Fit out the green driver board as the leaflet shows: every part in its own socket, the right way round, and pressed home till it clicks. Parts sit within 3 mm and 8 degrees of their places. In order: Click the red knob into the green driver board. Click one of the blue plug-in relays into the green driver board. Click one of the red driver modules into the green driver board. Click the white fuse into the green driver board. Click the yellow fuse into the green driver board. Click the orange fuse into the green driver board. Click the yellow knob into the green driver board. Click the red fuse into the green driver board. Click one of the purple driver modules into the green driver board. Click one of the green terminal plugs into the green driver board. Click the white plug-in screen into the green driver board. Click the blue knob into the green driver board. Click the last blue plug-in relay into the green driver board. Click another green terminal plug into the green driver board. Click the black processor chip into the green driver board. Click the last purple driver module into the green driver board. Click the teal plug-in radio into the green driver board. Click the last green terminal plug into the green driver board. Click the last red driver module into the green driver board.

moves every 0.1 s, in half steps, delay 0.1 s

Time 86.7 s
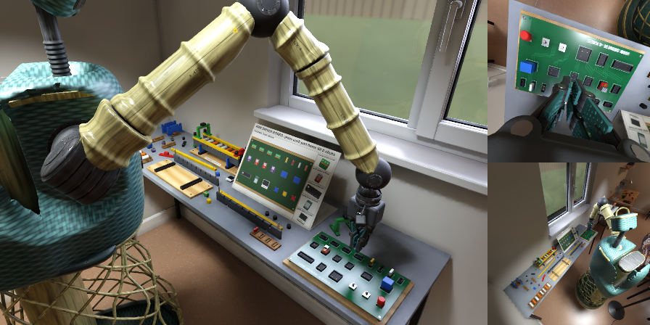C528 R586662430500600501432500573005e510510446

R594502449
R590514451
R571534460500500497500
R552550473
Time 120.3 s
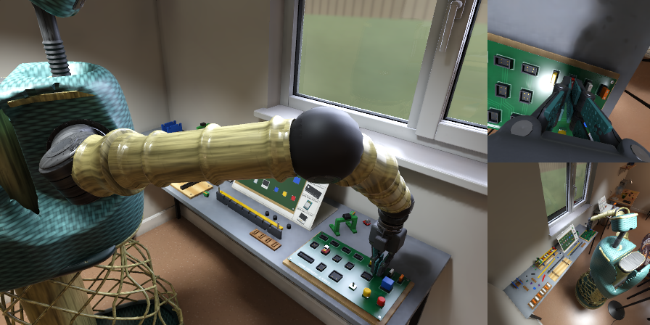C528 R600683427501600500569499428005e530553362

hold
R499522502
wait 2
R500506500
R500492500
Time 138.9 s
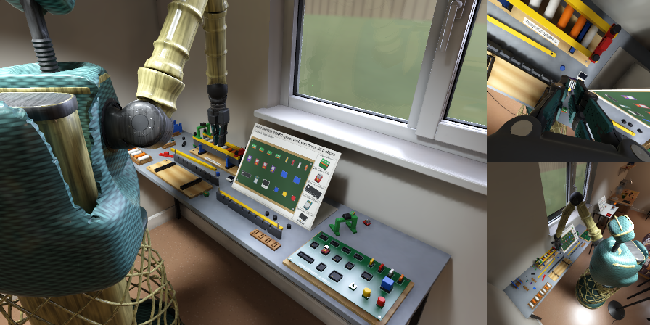C528 R477648579500600500585500447012e473480533

B500500427
B500500423
B500500421
R498498499 B500500419
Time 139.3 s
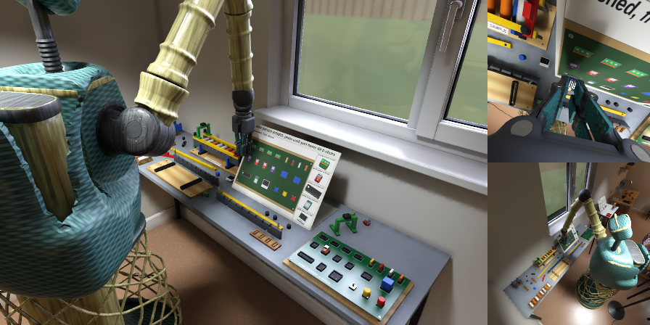C528 R503648553500600500571500429012e488480509

B500500420
B500500421
B500500426
B500500430
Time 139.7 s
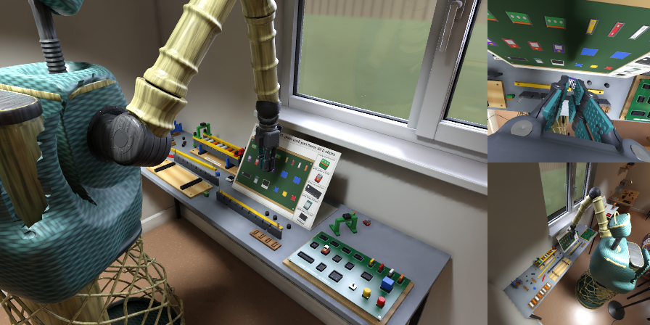C528 R524648519500600500552500415012e499480480

B500500434
B500500441
B500500448
R499500502 B500500457
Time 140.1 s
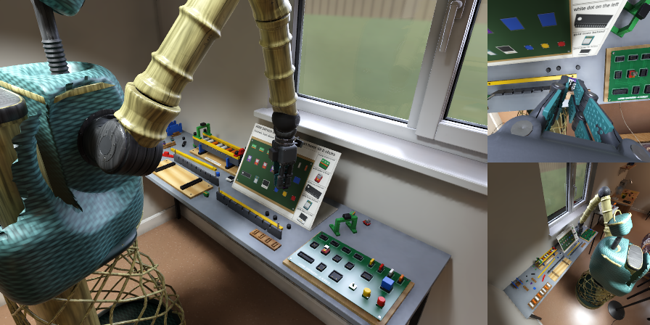C528 R534648490500600500535500406012e502480455

B500500466
R499500504 B500500475
B500500485
R499500504
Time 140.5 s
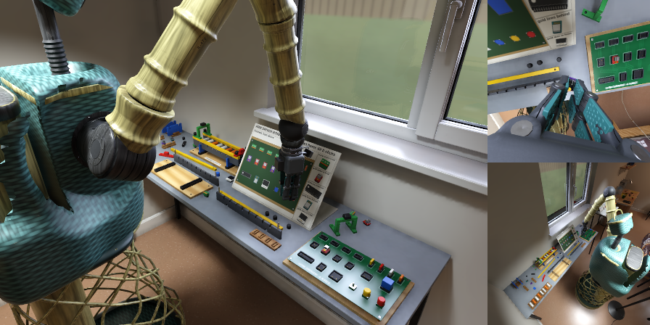C528 R537648475500600500526500403012e502480441

hold
R499498502
hold
hold
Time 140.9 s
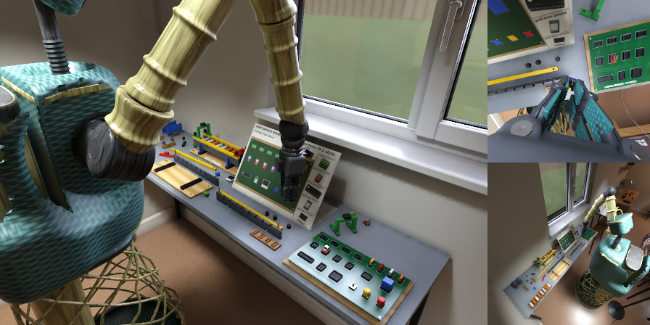C528 R537648475500600500525500403012e502480441

hold
R513504485500494500500
R531508468500488500500
R549512449500484500500
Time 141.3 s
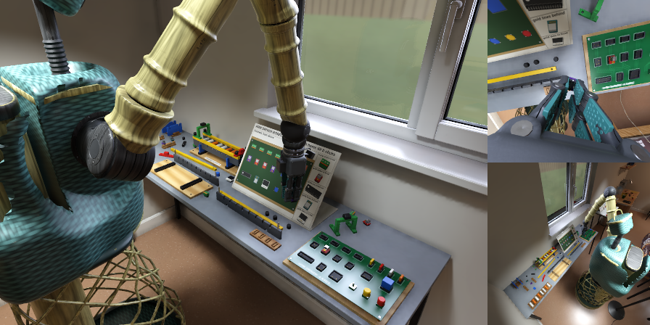C528 R539649472500600500528500404012e503481439

R561516436500480500500
R565518434500476500500
R567518432498476499500
R568518431498476499500e536536420
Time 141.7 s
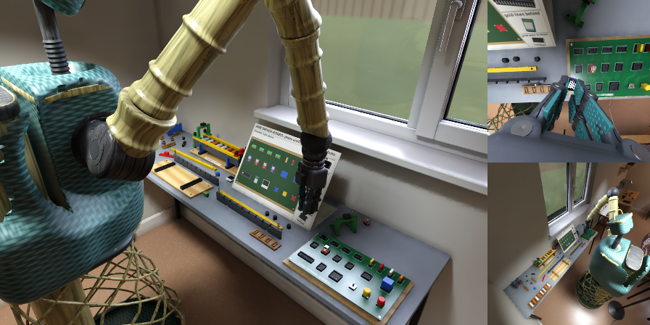C528 R552652459499600501543501410012e511486425

R567518432498476499500
R566518429500476500500
R565520431500476500500
R560530438498478499500
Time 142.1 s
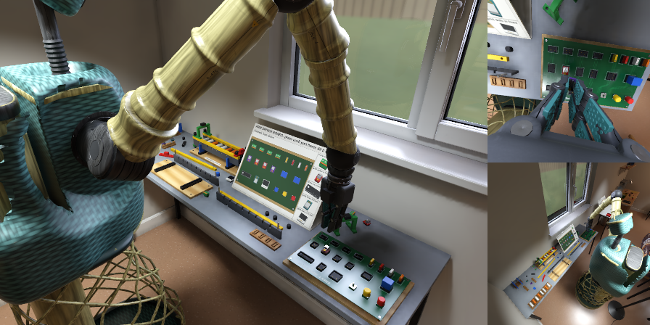C528 R567657444499600501559501419012e518495406

R556542444498480499500
R540554462498486499500e535552469
R521562478500492497500e536548491
R509556491e531536512
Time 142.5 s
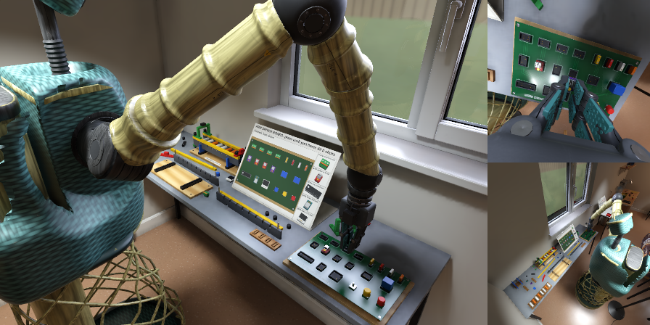C528 R578667433499600500569501427012e526506394

R500544500e525528516
R496532502e518520513
R497522500e513516509
R500512500e506508505
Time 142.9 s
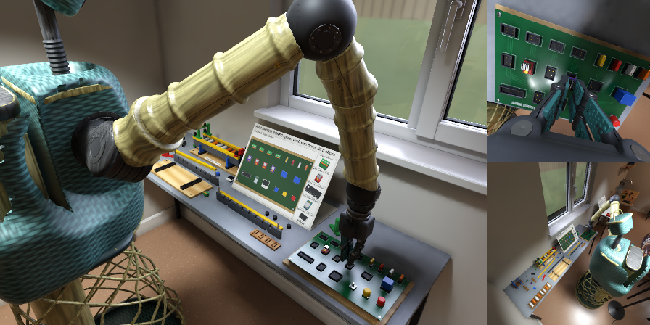C528 R578676432500600500569500428012e531513396

R499506502e503504502
Re502502501
hold
hold
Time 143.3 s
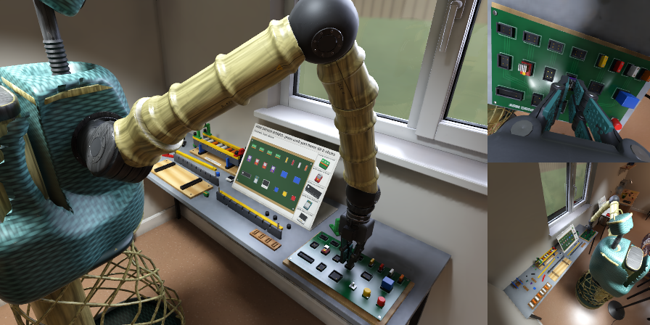C528 R578678432500600500569500428012e532514397

hold
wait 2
R498498499
hold
R498498499
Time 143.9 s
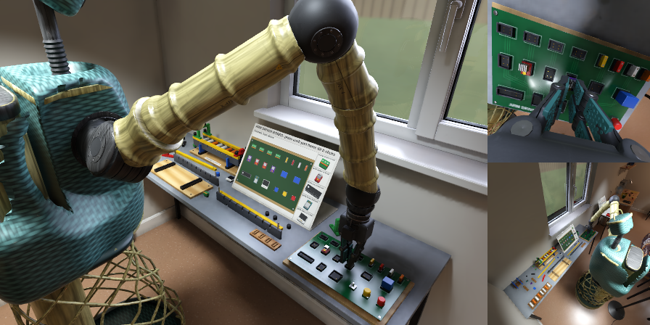C528 R578678432500600500569500428012e532514397

hold
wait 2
R497512500500500503500
R497522500
R503520500
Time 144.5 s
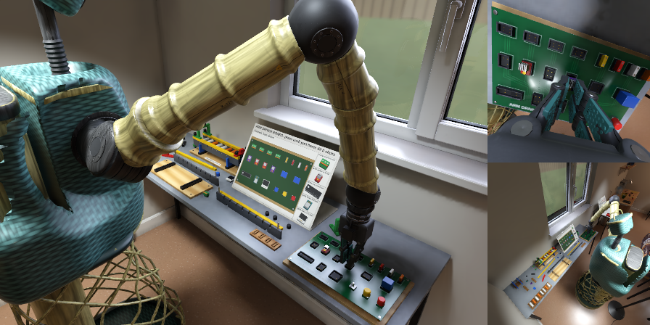C528 R578678432499600500569501428012e533515396

R504508501
R499502502
R498500503
R496502502
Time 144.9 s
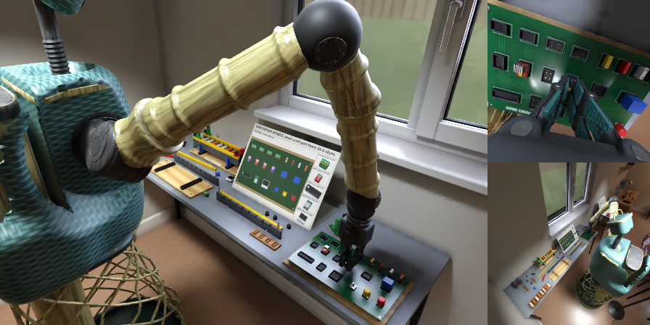C528 R578681432498600500569501428012e534518397

R496502499
R497504498
R498510496
R500516497
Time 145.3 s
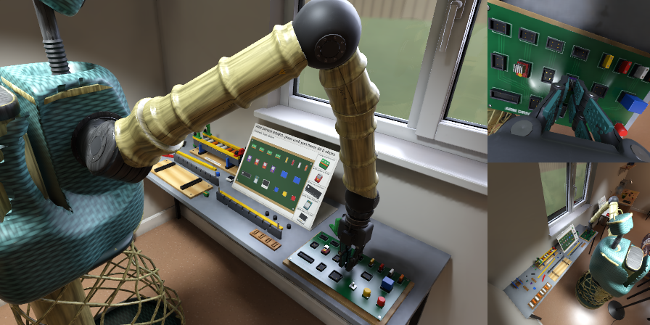C528 R578681432499600500569501428012e534517398

R500522500
R500524500
R500520500
R498508499
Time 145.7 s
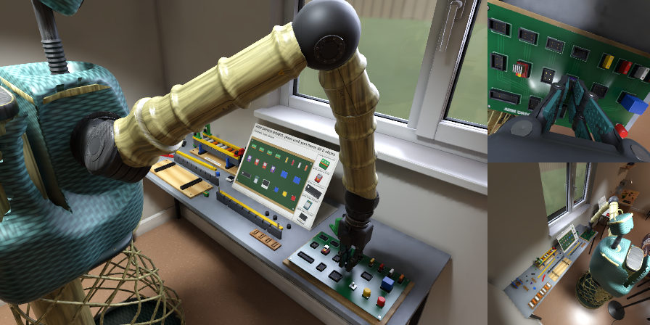C528 R578682432500600501569501428012e535518398

R498496499
R498492499
hold
hold
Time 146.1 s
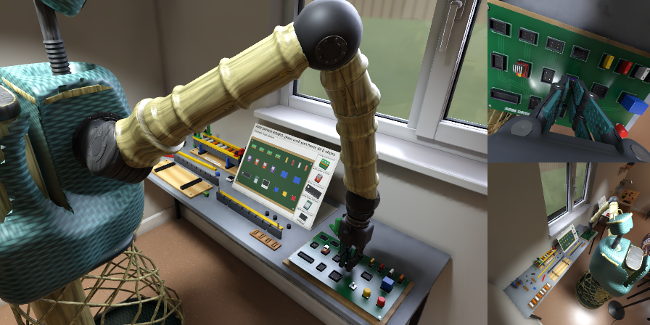C528 R578682432499600500569501428012e534517397

R499492502500500500512
R498492499
hold
R499500502
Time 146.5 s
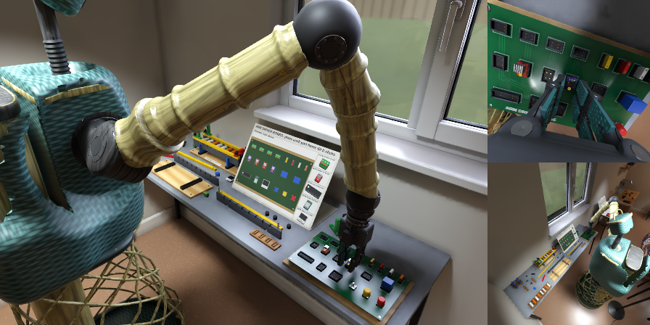C528 R578681432499600500569501428024e534517397

hold
hold
hold
R497474500
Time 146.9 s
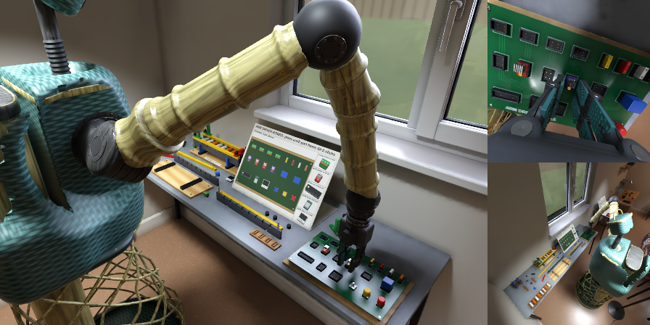C528 R578681432498600500569501428024e534517397

R495448504500498500503
R479428519500484500500
R459424537500470500500
R441442554500456500500e465454504
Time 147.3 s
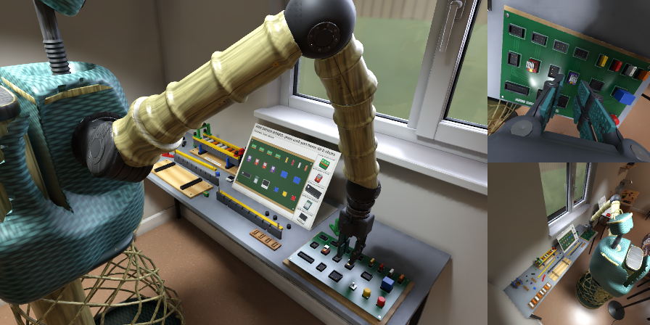C528 R576672434499600501573501431027e529510395

R429464567500446500500e477466515
R423482572500442500500e490478525
R421492574500440500500e495484534
R420498573502442501500e501490540
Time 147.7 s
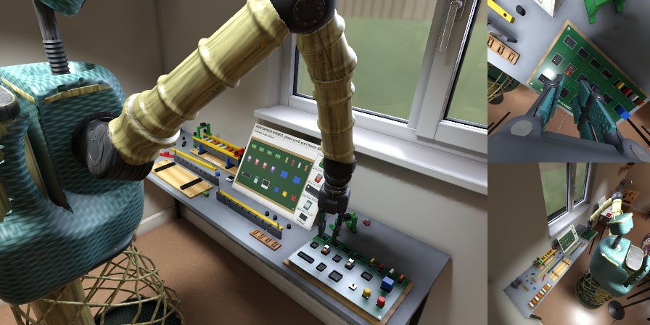C528 R562662447499600500593501463027e523502399

R419498574502444501500e501492546
R420498573502446501500e501492553
R420500573502450501500e501492560
R420500573500454500500e499494566
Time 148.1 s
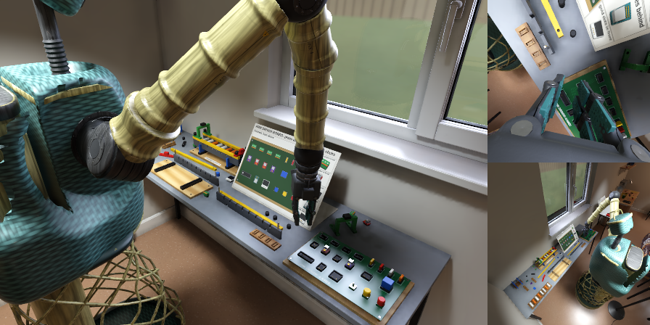C528 R544662463500600500600500506027e523498411

R420500576500456500500e497494572
R420500576502460501500e495494575
R419500574502464501500
R420500573502468501500
